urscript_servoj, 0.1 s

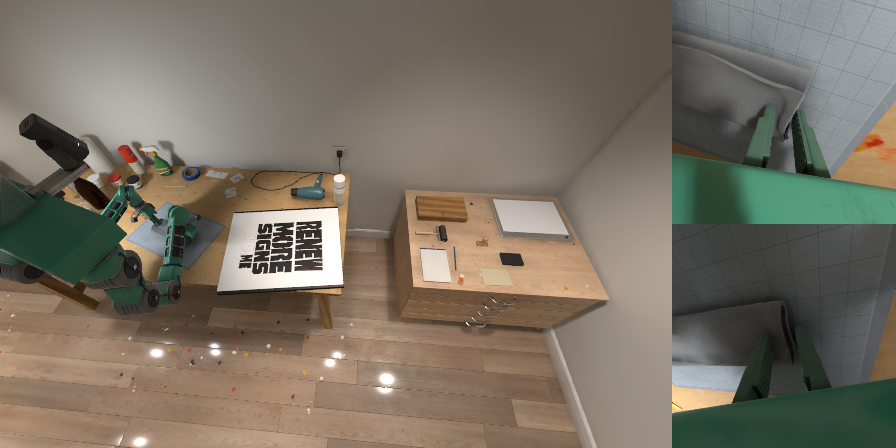R joints -28 -14 31 88 147 123 167, 370 12 776, 1 20 -98, 1 -98 -20, 29. L joints 10 -40 72 65 149 122 -53, 382 254 776, -1 -20 -98, 5 98 -20, 23. Torso joints 269. Base. Camera -115 -1068 2040, 55 24 -80, 37 -93 -2
servoj([-0.4965, -0.2400, 0.5411, 1.5346, 2.5739, 2.1459, 2.9174]) # right
rq_move(184) # right
servoj([0.1718, -0.7048, 1.2515, 1.1323, 2.6058, 2.1324, -0.9309]) # left
rq_move(200) # left
set_torso([0.269])
set_base([0.000, 0.000, 0.0000])

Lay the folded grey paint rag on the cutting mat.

servoj([-0.4765, -0.2639, 0.5778, 1.5601, 2.5330, 2.2137, 2.8635]) # right
rq_move(163) # right
servoj([0.1955, -0.7143, 1.2907, 1.1337, 2.5698, 2.1870, -0.9816]) # left
rq_move(163) # left
set_base([0.000, 0.000, 0.0002])
